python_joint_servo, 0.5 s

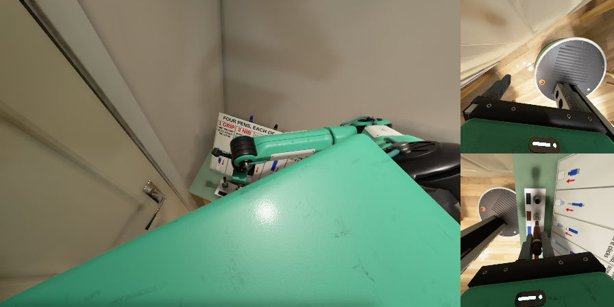R joints 30 48 -71 127 -137 90 -160, 346 -185 996, 0 -1 -100, 79 -61 1, 17. L joints -36 24 -19 95 8 -53 25, 130 289 706, 0 0 -100, 0 -100 0, 110. Torso joints 901. Base. Head -26 60. Camera 112 -29 1675, 45 -22 -87, -43 -90 0
right.servo_j([0.528, 0.830, -1.237, 2.215, -2.395, 1.575, -2.794])
right.gripper.move(0.017)
left.servo_j([-0.626, 0.419, -0.340, 1.652, 0.143, -0.925, 0.435])
left.gripper.move(0.110)
torso.move(0.901)
base.move(0.000, 0.000, 0.000)
head.move(-0.450, 1.050)

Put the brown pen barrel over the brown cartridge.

right.servo_j([0.522, 0.825, -1.244, 2.198, -2.406, 1.561, -2.798])
right.gripper.move(0.000)
